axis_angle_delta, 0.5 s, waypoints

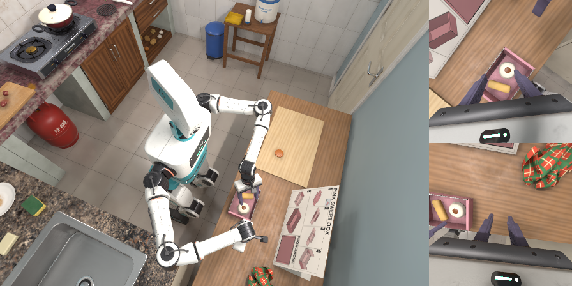R 477 -271 130, 0 0 -100, 3 -100 0, 40. L 448 -62 108, 23 -22 -95, -69 -72 0, 78. Base. Camera 424 -457 1356, -20 44 -87, 91 42 0

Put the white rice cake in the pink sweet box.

right position: 0.0 0.0 0.0
left position: 1.4 8.8 1.9; rotation: 0.69 0.73 0.00 8.9
base: 0.0 0.0 0.0
